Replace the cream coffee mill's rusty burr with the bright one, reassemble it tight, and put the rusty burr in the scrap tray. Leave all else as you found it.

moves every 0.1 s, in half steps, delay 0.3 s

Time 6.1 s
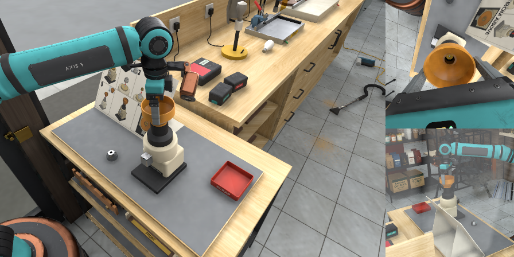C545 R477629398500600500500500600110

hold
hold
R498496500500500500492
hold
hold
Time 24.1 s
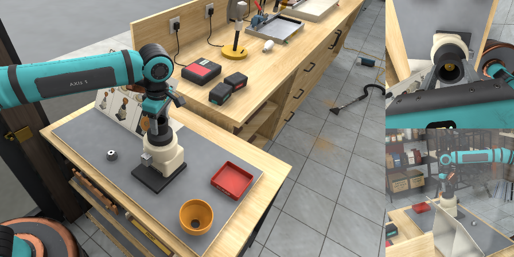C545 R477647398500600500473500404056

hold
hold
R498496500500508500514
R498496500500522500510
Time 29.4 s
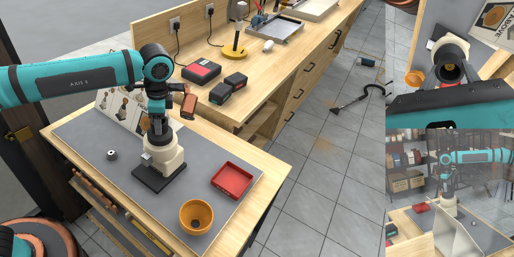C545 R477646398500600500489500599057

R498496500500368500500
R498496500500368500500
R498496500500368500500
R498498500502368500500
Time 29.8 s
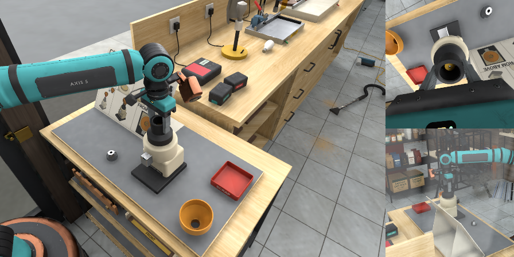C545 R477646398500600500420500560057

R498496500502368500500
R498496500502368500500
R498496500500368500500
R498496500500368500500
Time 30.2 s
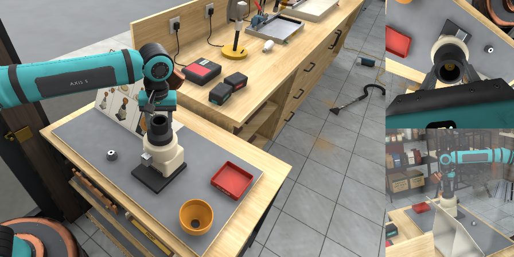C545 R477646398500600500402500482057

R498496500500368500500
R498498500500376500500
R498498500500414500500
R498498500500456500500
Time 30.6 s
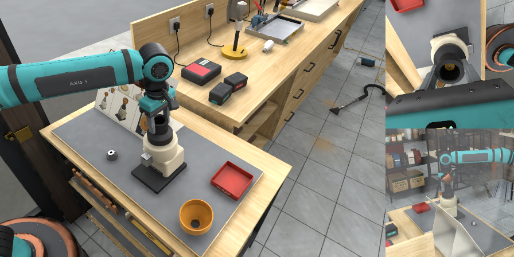C545 R477646398500600500446500416057

hold
hold
hold
R496498500500510500514
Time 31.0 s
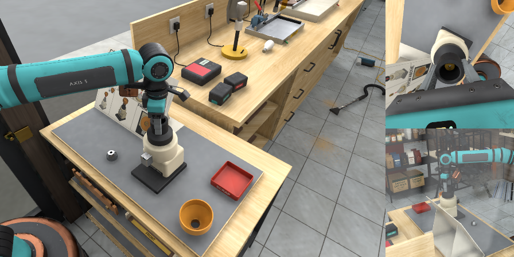C545 R477646398500600500501500400057

R496498500500522500509
R496496500500558500500
R496496500500592500500
R498496500500618500500
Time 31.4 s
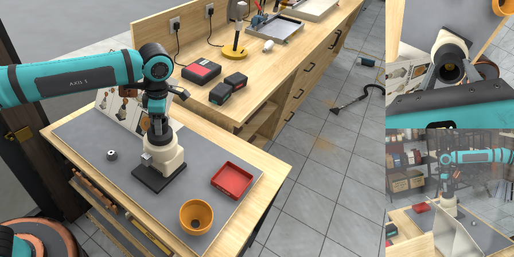C545 R477646398500600500501500400070

R498498498500624500500
R498498498502626498500
R496496498502626498500
R496496500500626498500
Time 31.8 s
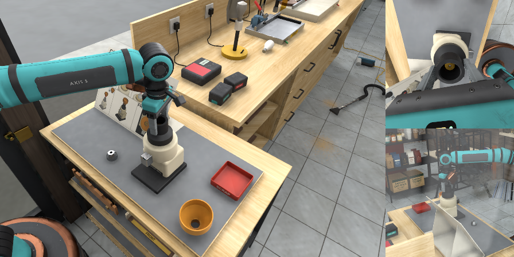C545 R477646398500600500455500411066

R496496500500626500500
R498498500500626500500
R498498500500628500500
R498498500500628498500
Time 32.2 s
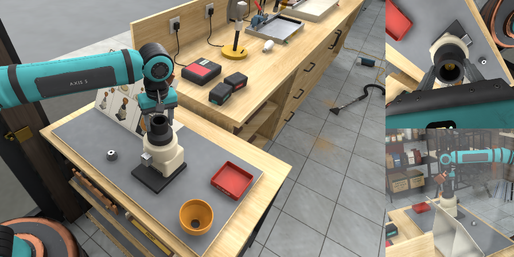C545 R477646398500600500405500468066

R498496500500626498500
R496496498500626498500
R496496498500626500500
R496498500500626500500
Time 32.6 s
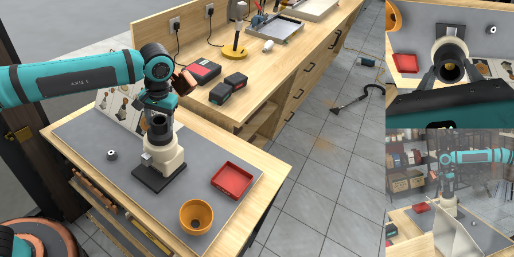C545 R477646398499600500411499545066

R498498500500626500500
R498498500498626500500
R498496500498620500500
R496496500500582500500
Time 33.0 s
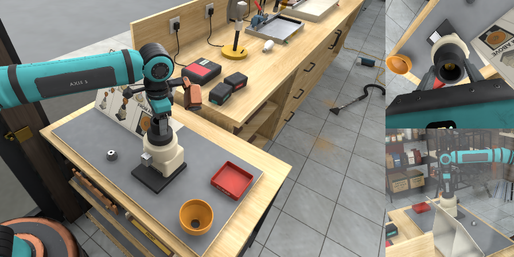C545 R477646398500600501468499595066

R496496500500542500500
hold
hold
hold
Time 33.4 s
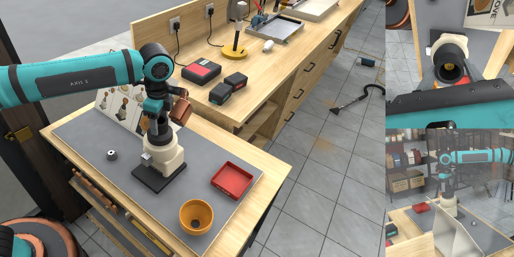C545 R477646398500600500538500593066

R498498498500490500482
R498498498500476500500
R498496500500440500500
R498496500500404500500
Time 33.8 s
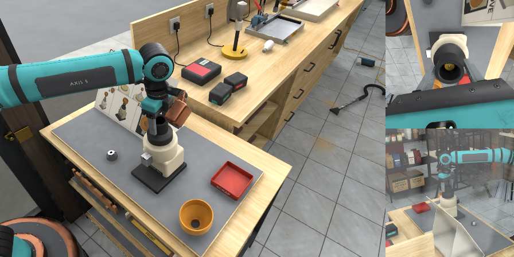C545 R477646398500600500543500590066

R498496500500378500500
R498496500500368500500
R498496500500366500500
R498494500500366500500
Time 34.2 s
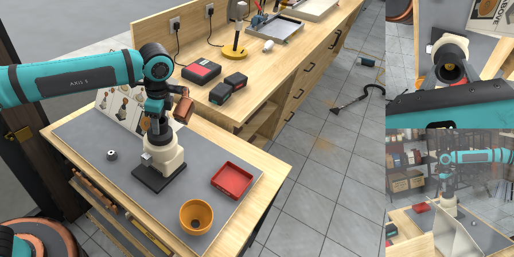C545 R477646398500600500513500599056

R498494500500366500500
R498494500502366500500
R498494500502366500500
R498492500502366500500
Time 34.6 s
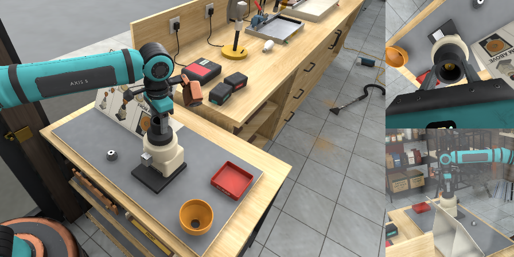C545 R477646398500600500437500577056

R498492500502366500500
R498492500502366500500
R498492500502366500500
R498492500500366500500
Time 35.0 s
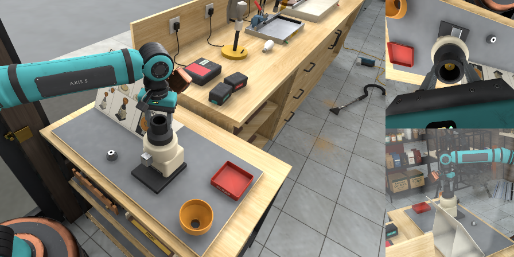C545 R477646398500600500400500506056

R496490500500366502500
R496490500500374502500
R496490500500412502500
hold
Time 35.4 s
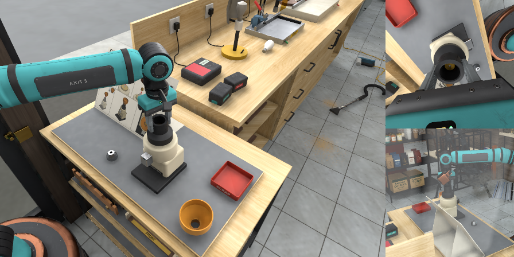C545 R477646398501600500428500431056

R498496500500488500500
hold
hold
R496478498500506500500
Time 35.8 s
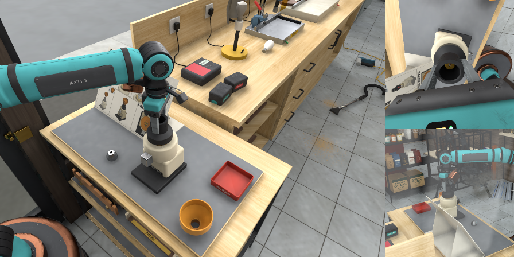C545 R477645398500600500478500402056

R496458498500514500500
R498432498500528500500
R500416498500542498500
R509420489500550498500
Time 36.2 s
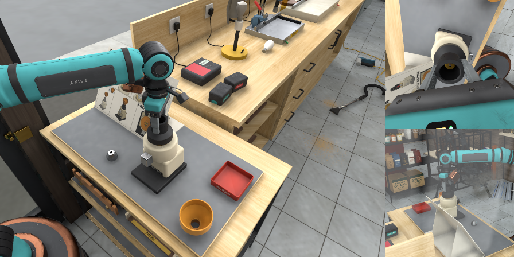C545 R477645398500600500478500402056

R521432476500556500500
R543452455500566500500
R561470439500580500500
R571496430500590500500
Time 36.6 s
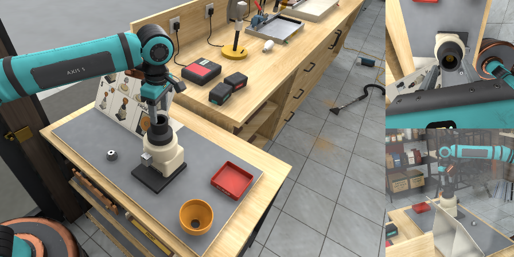C545 R478632397500600500457500410058

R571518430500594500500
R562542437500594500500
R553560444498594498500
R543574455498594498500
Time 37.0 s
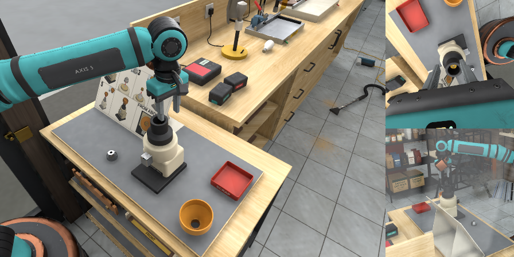C545 R488626388500600500421500438048

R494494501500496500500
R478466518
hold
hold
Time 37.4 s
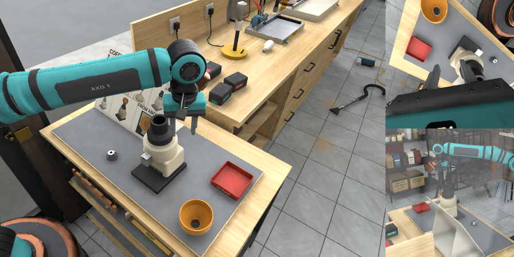C545 R498636378499600500400499492048

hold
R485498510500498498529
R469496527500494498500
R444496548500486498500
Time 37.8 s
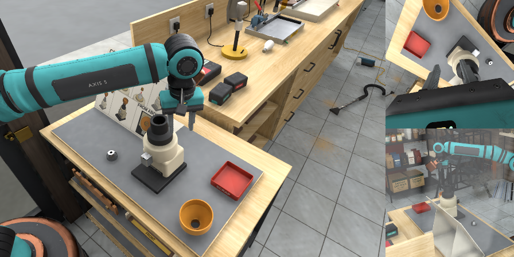C545 R496632380499600500403499476048

R430500562500478500500
R424500568500474500500
R430502562500474500500
R446506548500480500500
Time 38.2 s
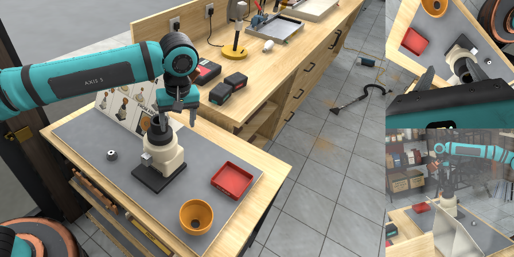C545 R492632384500600500404500472077

R464506532500488500500
R480506518
R489504509
hold
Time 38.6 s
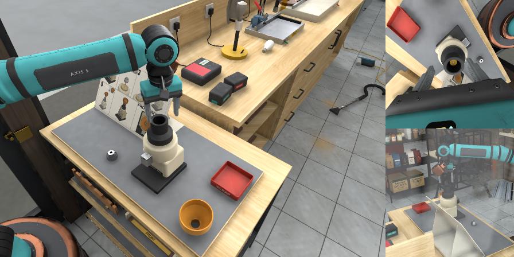C545 R480633395500600500409500458077

hold
R496498498
hold
hold
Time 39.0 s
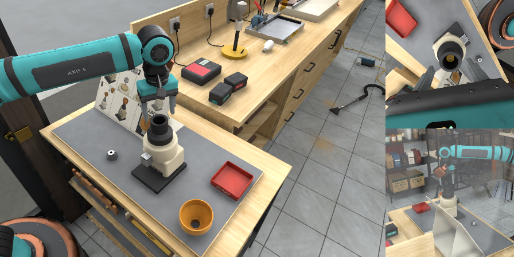C545 R478635398500600500410500456077

R496510500
R494526499
R494542499
R496548498
R496542498
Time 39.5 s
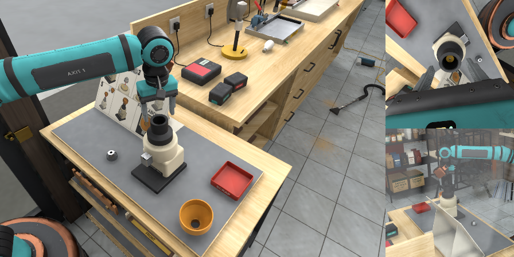C545 R477636398500600500410500456077

R498530500
R496516500
R498508500
hold
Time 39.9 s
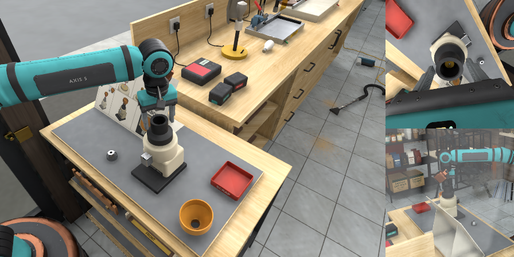C545 R477644398500600500410500456077

hold
R498498500502500500471
hold
hold
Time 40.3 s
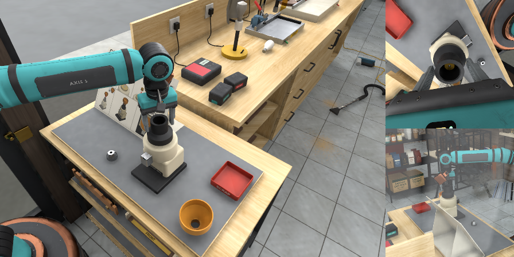C545 R477646398500600500410500456077

hold
hold
hold
R496498498500528498500
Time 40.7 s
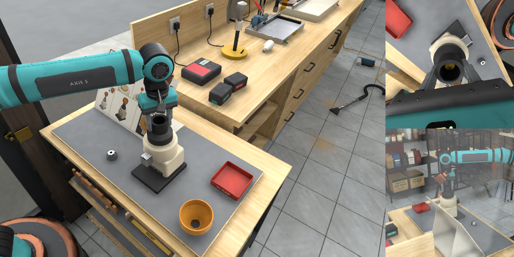C545 R477646398500600501410500456057

R496498498500554498500
R496498500500576498500
R496498500500576500500
R496498500500554500500
R496498500500522500500
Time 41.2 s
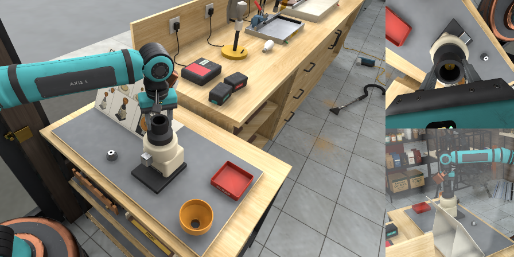C545 R477646398500600501403500475057

R496496498500472500500
R496496498500432498500
R496494498500408498500
R496492498500400498500
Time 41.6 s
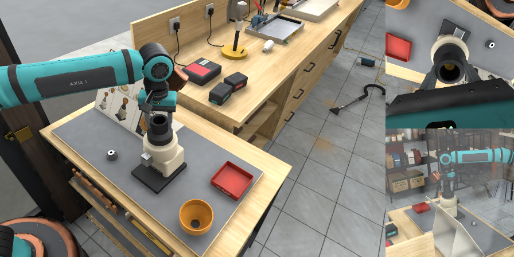C545 R477646398500600501400500502057

R496492498500398498500
R496490500500402498500
R496492500500432500500
hold
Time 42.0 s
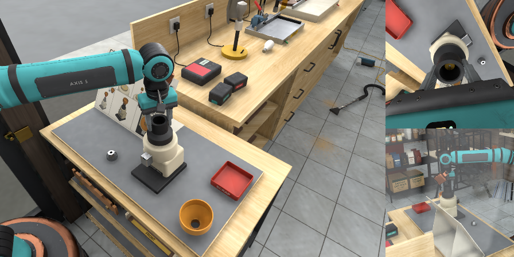C545 R477646398500600501413500450057

hold
hold
hold
R498478500500504500500
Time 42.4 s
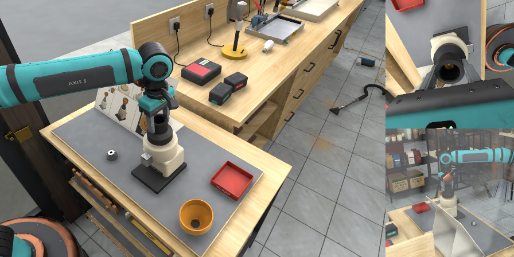C545 R477645398500600501438501421057

R498460500500510500500
R498432498500524500500
R498414496500538500500
R505418489500542500500
R518436480500544500500
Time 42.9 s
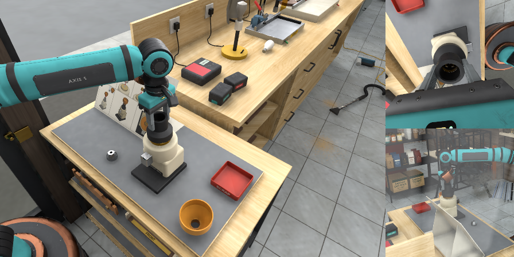C545 R477642398500600501435500424057

R543462457500552500500
R564482437500568500500
R579506423498582500500
R580528419498590498500
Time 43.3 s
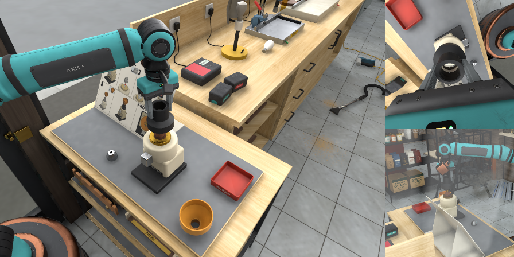C545 R479629395500600501418500443057

R573552426498592498500
R562570437498594498500
R550588449500594498500
R539602462500596500500
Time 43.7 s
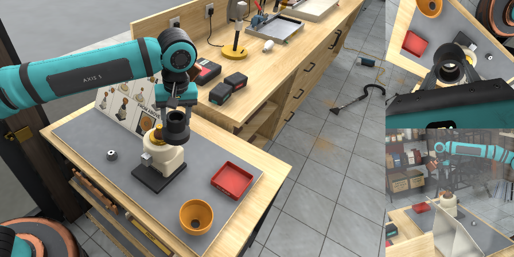C545 R493631382500600501401500490057

R526612471500596500500
R518618480498594500500
R512624485498592498500
R507628489498590498500
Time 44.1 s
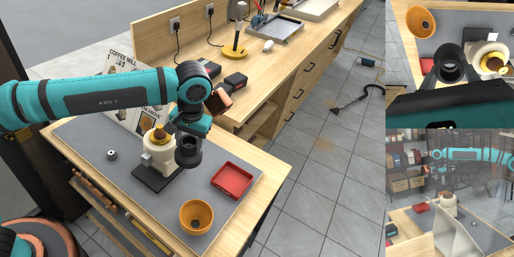C545 R502648374499600501412499547057

R503628494500582498500
R500620498500570500500
R498598500500550500500
R496572500500532500500
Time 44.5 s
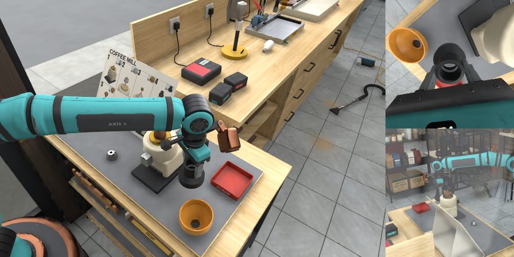C545 R505670371500600500451500587057

R494542499
R496522500
R496508500
hold
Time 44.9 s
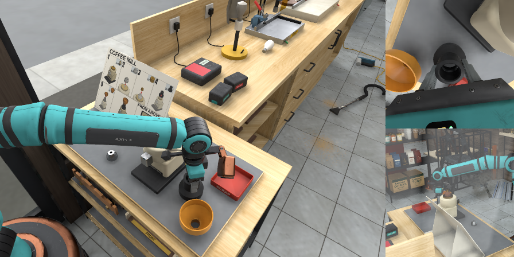C545 R506688371500600500479500598057

R498498500
hold
hold
R498500500500500500519
hold
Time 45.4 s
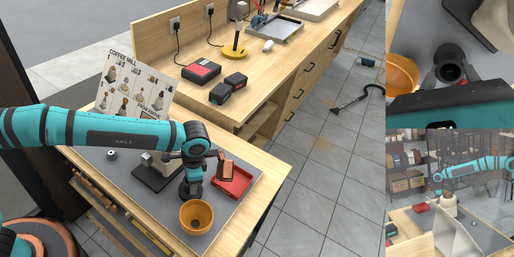C545 R505690371500600500480500598057

hold
R498496498
R498486498500504500500
R498468498500510500500
R496440500500528500500
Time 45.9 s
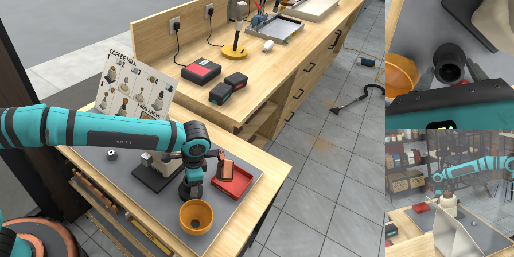C545 R505691371500600500480500598076

R496410500500552500500
R494390503500574500500
R489384507500586500500
R483390512500590500462
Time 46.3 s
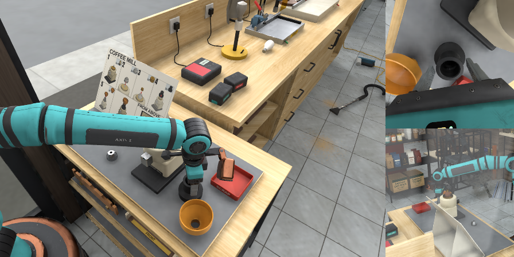C545 R506686371500600500486500599076

R478398518500592500500
R471406523500594500500
R464412530500594502500
R455420537500592502500
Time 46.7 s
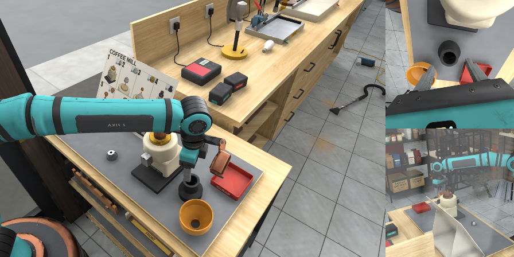C545 R504667372500600501535499594063

R449426544500592502500
R441436554500594500500
R432444563500594500500
R426458566500588500500
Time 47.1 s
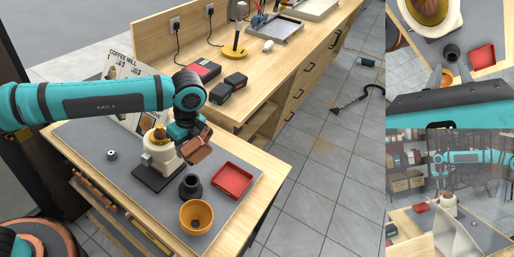C545 R499651377500600500580500560038

R424474568502580500500
R433488561502564500500
R446496546502544502500
R467504528502526502500
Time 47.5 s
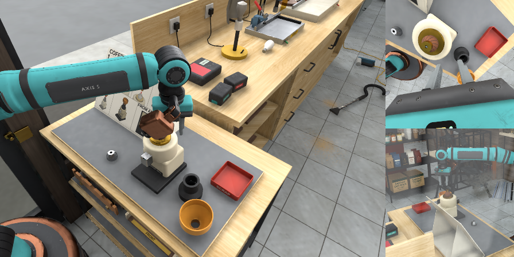C545 R488642388501600500600499507038

R482506514
R489504507
R494500501500500500500
R496498500
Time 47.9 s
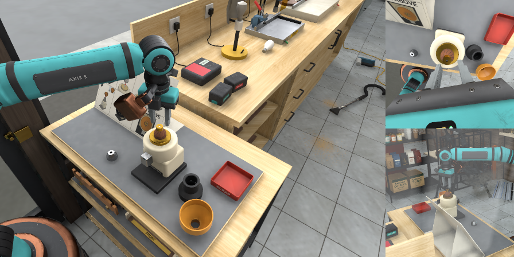C545 R478641397500600500597500475038

hold
R498498500
hold
R498506500
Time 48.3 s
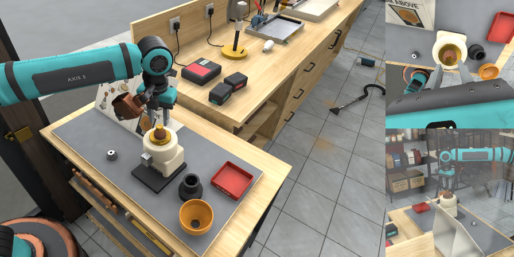C545 R477641398500600500596500473038

R498520500
R496530500
R496530500
R496522498
R498516498
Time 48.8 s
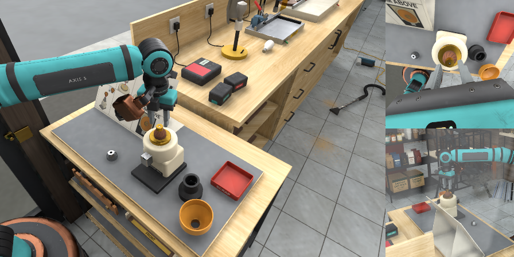C545 R477644398500600500596500473038

hold
hold
hold
R496498500500500500473
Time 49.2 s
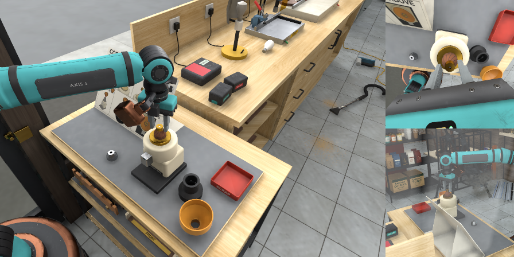C545 R477648398500600500596500473038

hold
hold
hold
hold
hold
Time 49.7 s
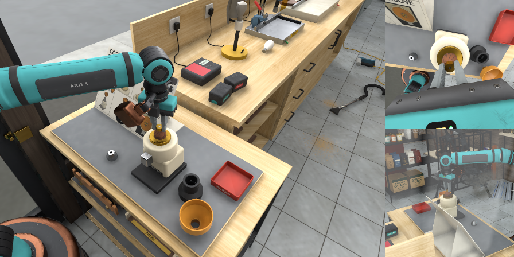C545 R477649398500600500596500473021

R496498500500454500500
R496496500500408500500
R496496500500374500500
R496496500500366500500
R496496500500364500500
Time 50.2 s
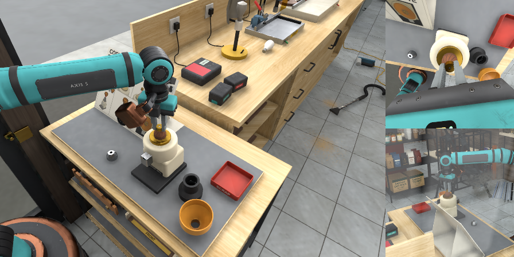C545 R477649398500600500599500487020

R496496500500364500500
R496496500500364500500
R496496500500364500500
R496496500500364500500
